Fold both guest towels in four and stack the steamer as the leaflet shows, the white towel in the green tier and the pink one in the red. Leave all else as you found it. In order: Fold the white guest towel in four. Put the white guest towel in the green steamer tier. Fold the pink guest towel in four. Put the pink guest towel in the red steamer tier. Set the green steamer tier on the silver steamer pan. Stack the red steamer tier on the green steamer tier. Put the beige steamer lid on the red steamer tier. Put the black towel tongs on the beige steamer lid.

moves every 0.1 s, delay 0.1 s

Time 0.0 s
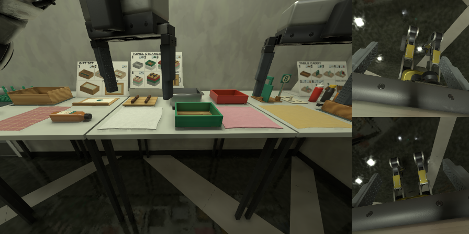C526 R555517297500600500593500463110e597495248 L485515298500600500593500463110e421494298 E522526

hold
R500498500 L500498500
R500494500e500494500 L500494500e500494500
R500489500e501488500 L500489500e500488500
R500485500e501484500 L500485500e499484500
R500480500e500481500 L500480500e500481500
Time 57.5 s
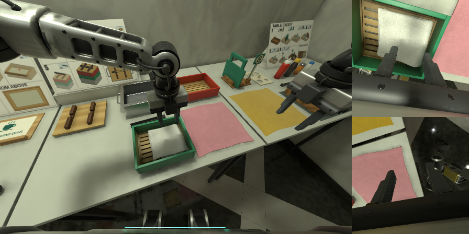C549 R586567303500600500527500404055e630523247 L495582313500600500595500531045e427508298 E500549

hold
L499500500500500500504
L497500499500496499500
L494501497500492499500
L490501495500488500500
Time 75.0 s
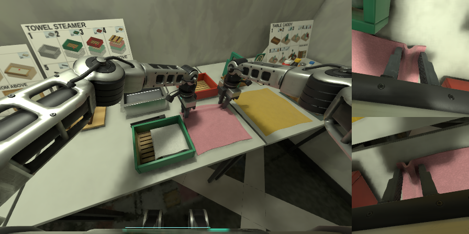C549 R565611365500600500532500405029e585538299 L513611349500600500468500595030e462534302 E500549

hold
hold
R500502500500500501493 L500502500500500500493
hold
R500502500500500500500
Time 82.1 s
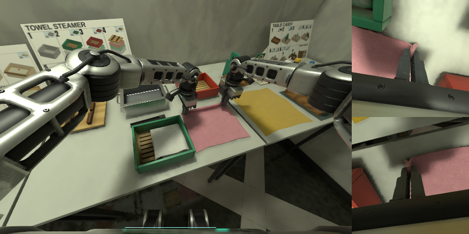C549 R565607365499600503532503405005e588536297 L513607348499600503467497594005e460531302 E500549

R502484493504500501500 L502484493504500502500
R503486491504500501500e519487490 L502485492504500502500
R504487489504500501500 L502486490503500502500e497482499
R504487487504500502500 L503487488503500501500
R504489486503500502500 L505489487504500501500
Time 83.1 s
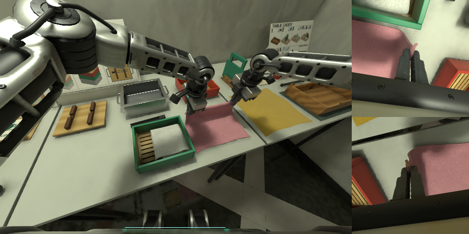C549 R569594351494598518531519407004e610526283 L516594335494598518468481593005e457514302 E500549

R505498483503500501500 L505498483504500502500
R505499483504499501500 L504500483504500501500
R506500484504500501500 L504501483504500501500
R506501484503500501500 L504501483504500502500
R505502484504500502500 L504502483504500502500
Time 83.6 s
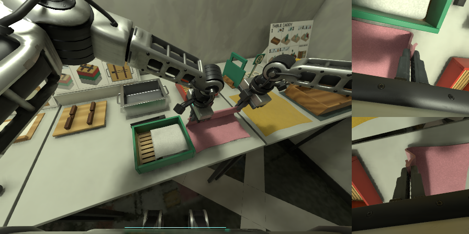C549 R572593342492597524531526408004e618526273 L519593326492597525469474591005e459510300 E500549

R505505484504500502500 L504504484504500501500
R504507485504500501500 L504506484504500501500
R504508486504500501500 L504509485504500502500
R505510487504500502500 L504511486504500502500
R504512488504500502500 L503512488504500502500e508511500
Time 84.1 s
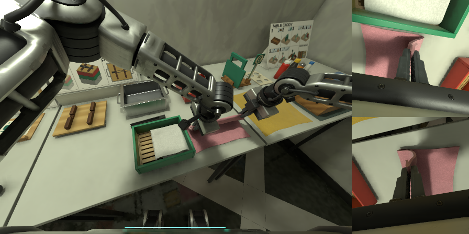C549 R575596333489594531530533411004e624528263 L522597317489594532470466589005e465508298 E500549

R503514490505500501500 L502514491504500502500e504519503
R503515493505500501500 L501515494505500501500e503521504
R503516495504500501500 L501515495505500501500e504520503
R502514497503500501500 L501513497503500502500e504517502
R501510499503500501500 L500509499502500502500e503513501
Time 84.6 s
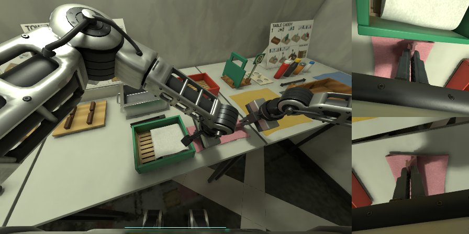C549 R576604329487591538530540414004e627531256 L523604313487591539471459586005e468516300 E500549

R501505500 L500505500
L500502500501500500500
hold
R500500500
R500500500500500500514 L500500500500500500515
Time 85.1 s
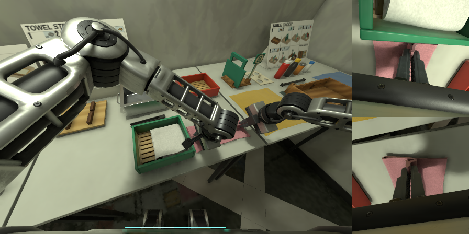C549 R576606329486591540529542414004e628531255 L523606313486590540471457586005e469520300 E500549

R500499500500500500512 L500499499500500500511
R500498499500500500515 L500498499500500500514
R501495497 L501495497
R502493495500500500522 L502493495500500500525
R502493492 L503493493
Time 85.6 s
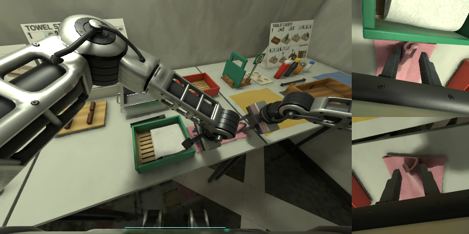C549 R577604328486591540529542414048e628531254 L523604312486591540471458586048e469519300 E500549

R503495490 L504495491
R505497488 L505497488
R506498485 L505498485e505506499
R506499483 L506498483e504511500
R505499484 L505498484e506509499
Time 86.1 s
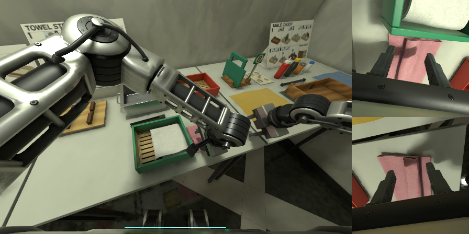C549 R579602321486591540529542414055e630530247 L525602305486590540471457586055e470519299 E500549

R503500491 L503499490
R501500497
R500500500500500500500
hold
R500499500500500500506 L500498500
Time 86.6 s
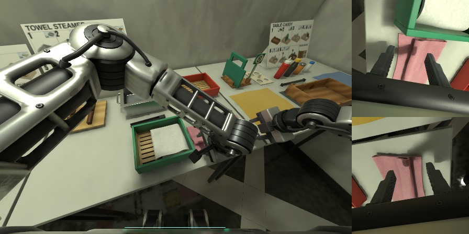C549 R580602318486591540529542414055e631530242 L527602302486590540471457586055e472521299 E500549

R500493498499498499500 L501491498499500500500
R500484496497495497504 L502481495497500499500
R500477493496492495500 L502470493494501498500
R500474492495491494504 L500463493493502498500
R499480494495489494500 L496468495493507500500
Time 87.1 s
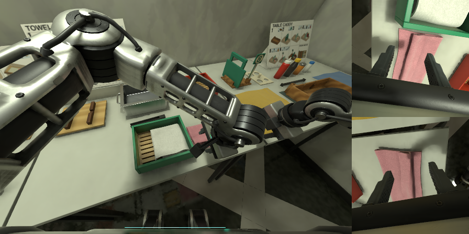C549 R580594315488593535539537416068e631530241 L527591299489593535471464589055e469517299 E500549

R497489498496488495504 L493476498494513501500
R496494500497488496500 L488481500494515502500
R494494501497487496504 L483484500494515502500
R492495503498487496500 L478486500494515502500
R490496504498487496503 L474487500494515502500
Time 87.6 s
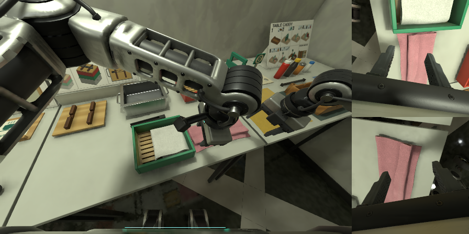C549 R578588315489596526561527426076e630528245 L521579298494596526495474596055e457511301 E500549

R490496505498487496500 L470488499494515502500
R489496505498487496504 L468488499495515502500
R489497505498487496500e493494518 L467489499495515502500
R488498505498487496504 L466491499494514502500
R488498506498487496500 L467492499494514503500
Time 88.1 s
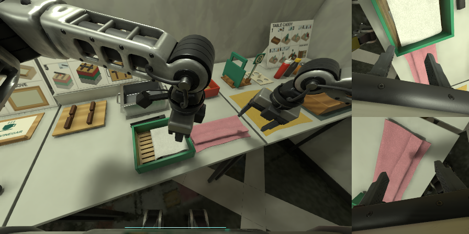C549 R572586317491598520580519443087e628526254 L504572298497599517524485596055e437509300 E500549

R488498506497487496504 L468492499495515502500
R487498507498487496500 L469491500496516502500
R487499508498487496504 L469490501496516502500
R487499507498487497500 L470490501497516501500
R488499506498487497503 L469492500498516501500
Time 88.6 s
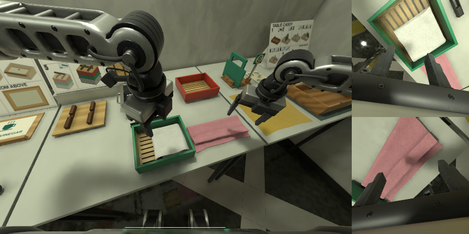C549 R565586321494599513593510464095e623524265 L486567298498600509552494585055e417510295 E500549

R488500506498487497500 L469492500498516501500
R488501506498487498500 L469491501498515500500
R489503505498487498500 L467491501498516500500
R489505504498487498505 L465491501498516501500e470503475
R488506505497487498500 L464492502498516501500e472503474
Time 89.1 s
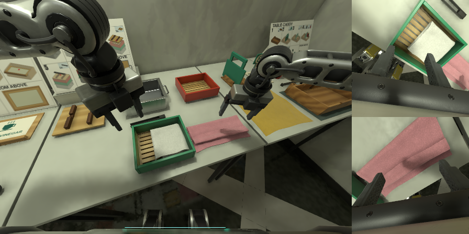C549 R558586324496600508599505489103e617524274 L468562298500600506576496565055e399513284 E500549

R487507506497486498503 L464492502498516501500e474506473
R487508507498487499500 L464494502498516501500e477507473
R487509506498487499503 L464494502498516501500
R487510506498487498500 L463493502498516501500
R487511506498487498500 L463495501498516500500
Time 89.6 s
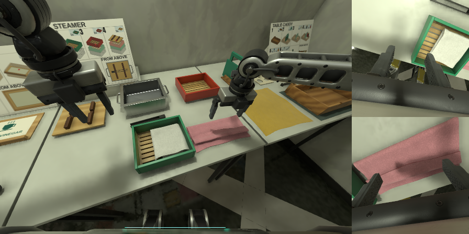C549 R551591327498600502599501515109e610525282 L448558299500600502592499539055e384516269 E500549

R489508505499489499500e488500511 L469496501499513500500
R493505503499493499500 L478497501499509501500
R497503502499496500500 L489499500
hold
hold
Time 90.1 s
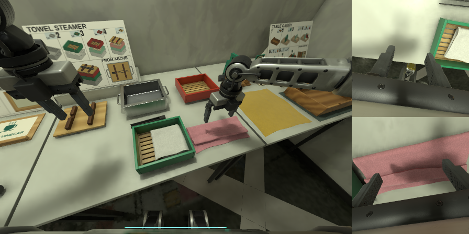C549 R547595329500600500596500530109e604527288 L435558299500600500597500523055e378520258 E500549

hold
R499504499 L500500500500501500500
R499510499
R500516498500501500500
R501520498
R501521499
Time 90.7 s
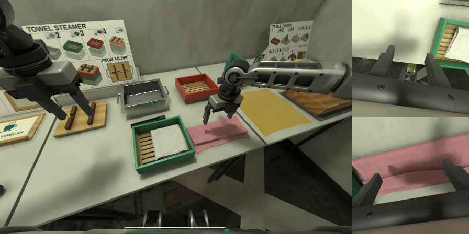C549 R547599329500600500596500529109e604529288 L435558299500600500598500522055e378520258 E500549

R501521499500501500500
R501516498
R501512498
R501508498
R500505498
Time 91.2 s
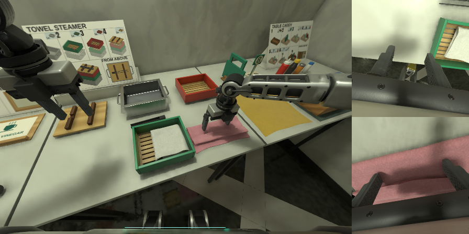C549 R547609328500600500596500528109e604533288 L435558299500600500597500522055e378520258 E500549

R500502497
R501500495
R503500493
R503500493
R502500492
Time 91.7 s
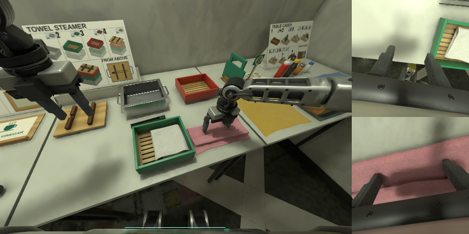C549 R548610326500600500596500528109e605534287 L435558299500600500597500522055e378520258 E500549

R502500491
R503500491
R503500492
R502500492
R502501491
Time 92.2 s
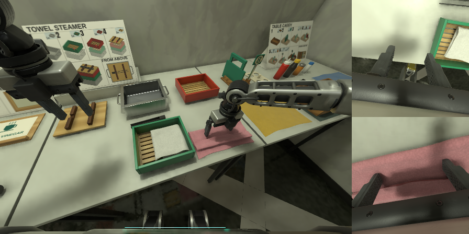C549 R549610321500600500596500528109e608533285 L435558299500600500597500522055e378520258 E500549

R502501491
R502500492
R502500493
R502500495
R501500497
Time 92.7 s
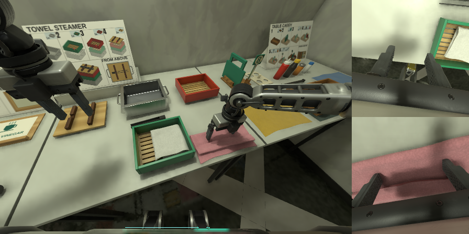C549 R550610316500600500596500528109e610533282 L435558299500600500597500522055e378520258 E500549

hold
hold
hold
R499500503
R498500506
R498500509
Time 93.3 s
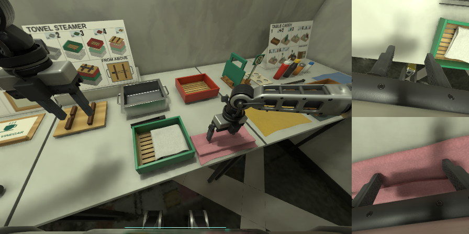C549 R551610316500600500596500528109e610533282 L435558299500600500597500522055e378520258 E500549

R497500511
R496500513
R496500514
R496500514
R496501513
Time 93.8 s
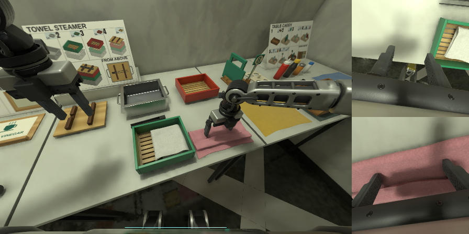C549 R549610322500600500596500528109e607534285 L435558299500600500597500522055e378520258 E500549

R497501510
R498499507501500500497e496495504
R499495504501502500496e498494502
R499491501500504500492
R500486500500507500500
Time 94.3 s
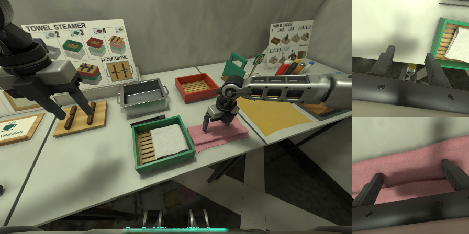C549 R547609327500600500596500527105e604533288 L435558299500600500597500522055e378520258 E500549

R500483500500511500491
R500485500500515500500
R500490499500517500491
R500493499500517500500
R500493499500517500490
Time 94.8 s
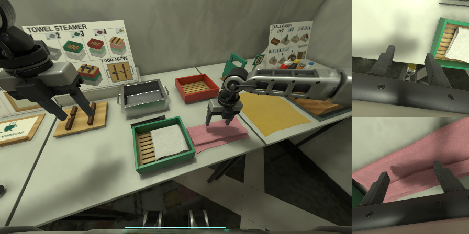C549 R547603327500600500600500504080e605530287 L435558299500600500597500522055e378520258 E500549

R500494498500518500500
R501496498500518500491
R501497498499517500500
R501498498499517500492
R500499498500517500500
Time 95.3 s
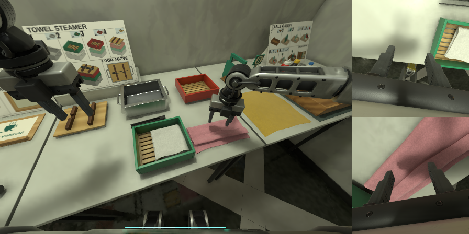C549 R547600326500600500595500470061e606530287 L435558299500600500597500522055e378520258 E500549

R500499498500517500493
R500500499500518500500
R500501499500518500494
R500501499500517500500e501497500
R500501499500517500494
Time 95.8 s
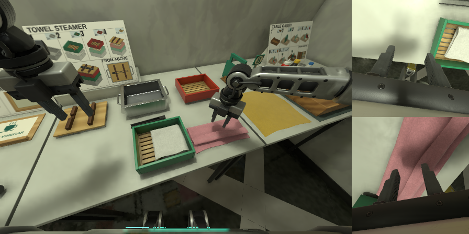C549 R548600325500600500580500440040e606530286 L435558299500600500597500522055e378520258 E500549

R500501499500517500500
R500502498500517500494
R500503499500518500500
R500504499500518500493
R500504499500517500500
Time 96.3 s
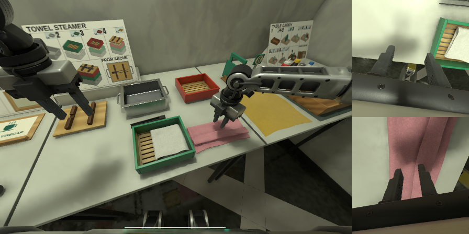C549 R548600325500600500555500416028e606529286 L435558299500600500597500522055e378520258 E500549

R501504499500516500497
R501504500500514500500
R500503500500510500500
R500502500500505500500
hold
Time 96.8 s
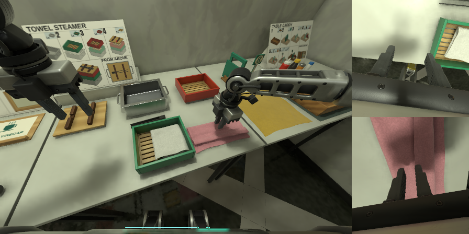C549 R548602325500600500530500404018e607531286 L435558299500600500597500522055e378520258 E500549

hold
hold
R500507499497500499500
R500513499494500498500
R500516499492500497500
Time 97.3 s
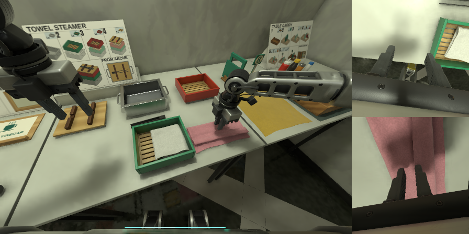C549 R548604324501600497528497404018e606531286 L435558299500600500597500522055e378520258 E500549

R501515499493500498500
R500511499496500499500
R500507499499500500505
hold
R501502498502500500507
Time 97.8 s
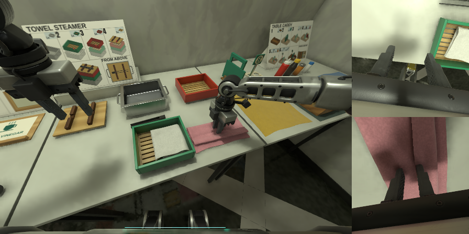C549 R548610324503599488528488405023e602535289 L435558299500600500597500522055e378520258 E500549

R501501497503500501500
R501501496502500501508
R501501495502500500500
R501502495502500500508
R502502495502500501500
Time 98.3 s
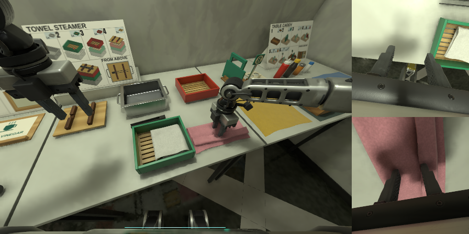C549 R548610322502600493528492404045e604535288 L435558299500600500597500522055e378520258 E500549

R502501495501500501509
R502501495
R502501495501500500508
R502501494
R501501494500500500508
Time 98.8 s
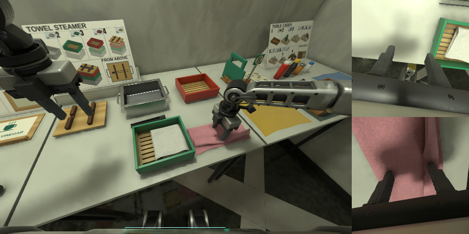C549 R549610320501600495529495404062e607534285 L435558299500600500597500522055e378520258 E500549

R501502495500500500500
R501502496501500500508
R502501495
R502500495500500500508
R501500495
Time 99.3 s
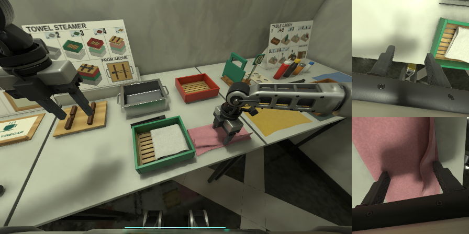C549 R550611317501600497529496404086e609534284 L435558299500600500597500522055e378520258 E500549

R501501496500500500508e503496498
R502501496
R502500496500500500506
R501501496
R501501497
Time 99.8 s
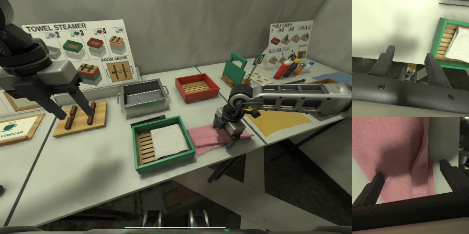C549 R551610315501600497529497404100e610533283 L435558299500600500597500522055e378520258 E500549

hold
hold
hold
R500495500500500500503
R499489500500500500487
R496485501
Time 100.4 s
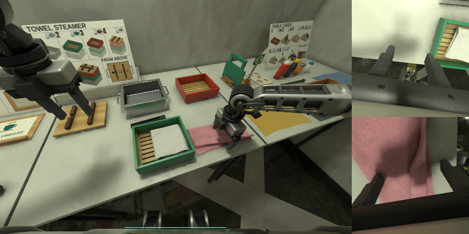C549 R551610314501600497529497404103e611533282 L435558299500600500597500522055e378520258 E500549

R493483502499500500466
R485487502
R478495503499500500485
R475499503
R475499503500500500481
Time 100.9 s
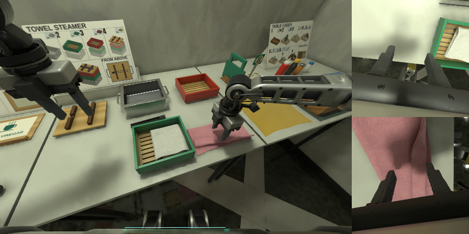C549 R545603315501600496529496404052e607531286 L435558299500600500597500522055e378520258 E500549

R475499503500500500500
R476500503499500500483
R479507504
R483513504500500500494
R490514503
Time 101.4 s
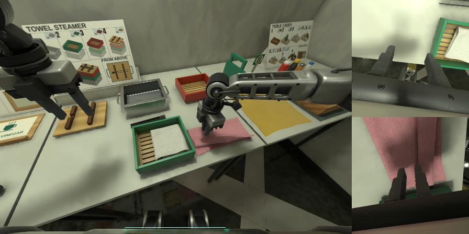C549 R531604317501600495528495404016e596533294 L435558299500600500597500522055e378520258 E500549

R495512502
R498510501
R499508499500500500506
R500505498501500500500
R501502498501500501507
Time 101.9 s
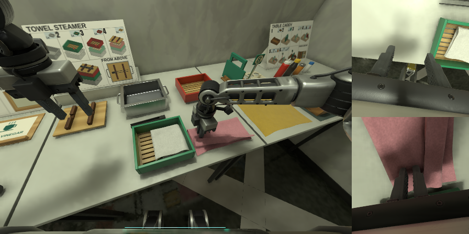C549 R528610318501600495528495404017e592536295 L435558299500600500597500522055e378520258 E500549

R501501496501500501500
R501501496501500500508
R502501495501500500500
R502501496501500500508
R502501496
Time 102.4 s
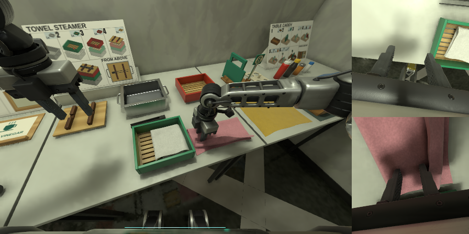C549 R529611316501600497528497404031e594536294 L435558299500600500597500522055e378520258 E500549

R502501495500500500509e502496499
R502501495
R502501496500500500508
R501501495
R501501495500500500508
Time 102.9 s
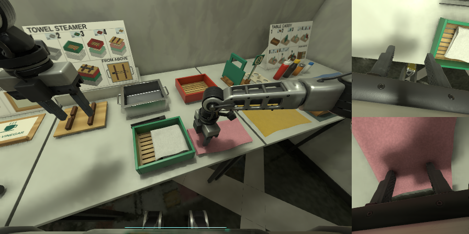C549 R530612313500600498528498404056e595536294 L435558299500600500597500522055e378520258 E500549

R501501495
R501501496500500500508
R502501496
R502501496500500500508
R502501495
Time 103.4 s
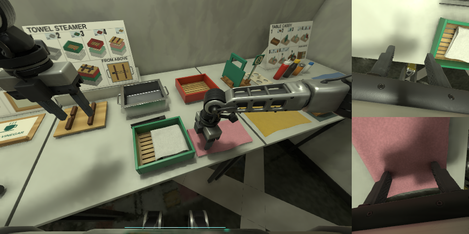C549 R530611311500600499528499404072e597536293 L435558299500600500597500522055e378520258 E500549

R502501495500500500508
R502501496
R501501496
hold
hold
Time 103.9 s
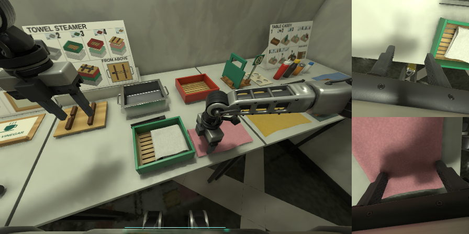C549 R531612309500600499528499404088e598536292 L435558299500600500597500522055e378520258 E500549

hold
R501495501500500500497
R501488501500499500496
R500484502500496500500
R501482502500492500497
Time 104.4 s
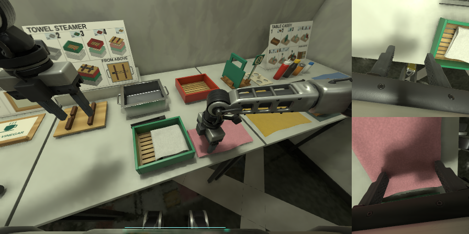C549 R531609309500600499529499404084e599535292 L435558299500600500597500522055e378520258 E500549

R503484503500487500500
R505488504500484500497
R506490505500484500500
R507491505500484500497
R508492506500483500500
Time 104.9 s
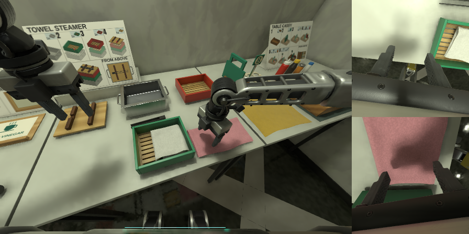C549 R533601310500600500551500414078e601530290 L435558299500600500597500522055e378520258 E500549

R509493506500483500496
R509495506500484500500
R508496505500484500497
R508496505500483500500
R507497505500483500500
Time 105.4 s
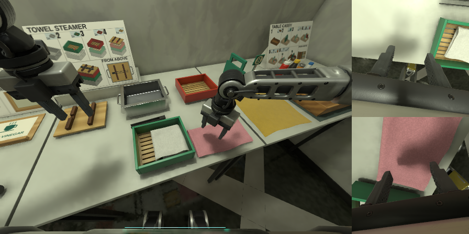C549 R538598313500600500576500435068e604528288 L435558299500600500597500522055e378520258 E500549

R506498505500483500500
R506498505500483500496
R505499504500484500500
R505499504500484500500
R505499504500483500500e502496498
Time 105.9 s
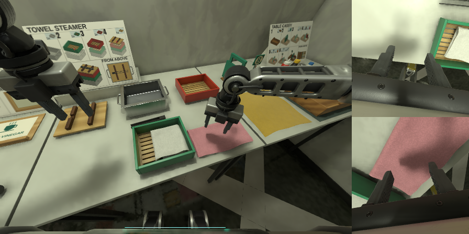C549 R541596316500600500593500463064e606528287 L435558299500600500597500522055e378520258 E500549

R506499504500483500496
R506499503500484500500
R505499504500484500500
R505500504500483500500
R505500504500483500496
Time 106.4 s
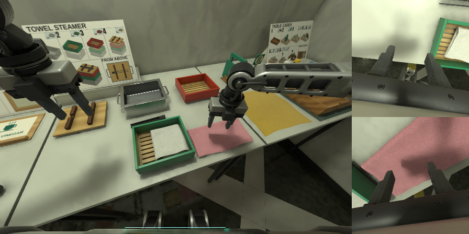C549 R544595318500600500600500494060e607526285 L435558299500600500597500522055e378520258 E500549

R505500504500484500500
R505499504500484500500
R504499503500487500500
R502500502500491500500
R501500501500495500500
